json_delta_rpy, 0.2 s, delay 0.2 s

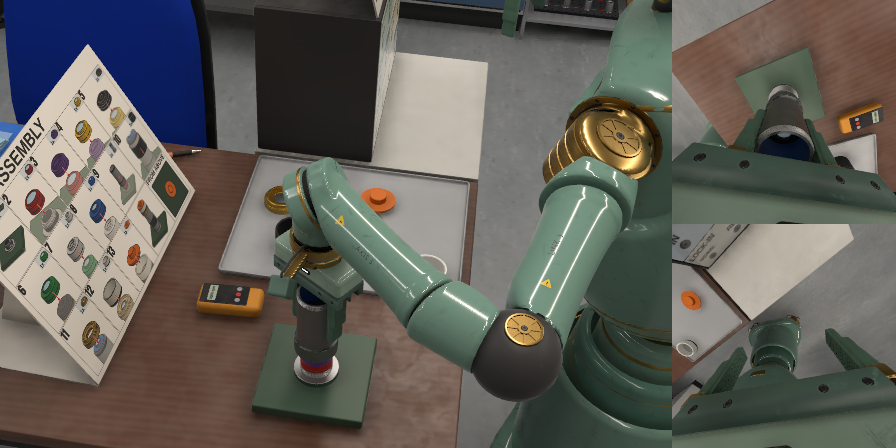R 380 -158 263, 0 0 -100, 0 -100 0, 110. L 355 486 123, 0 0 -100, 98 -18 0, 51. Base. Camera -87 1172 1032, 39 -63 -67, -84 -54 3

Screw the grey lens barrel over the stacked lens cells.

{"left": {"position": {"x": 0.5, "y": 0.1, "z": -5.7}, "grip": 0.41}}
